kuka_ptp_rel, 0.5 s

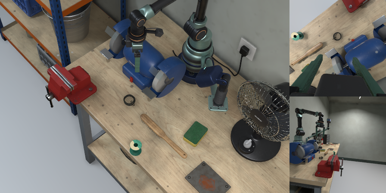R joints -37 -8 110 79 31, 261 194 283, -1 -1 -100, 10 -99 1, 76. Camera 221 1252 1619, 0 -56 -83, -100 -5 3

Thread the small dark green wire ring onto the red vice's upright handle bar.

PTP_REL {A1 0.59, A2 11.53, A3 -2.37, A4 -3.12, A5 -52.38}
GRIP(74.3)
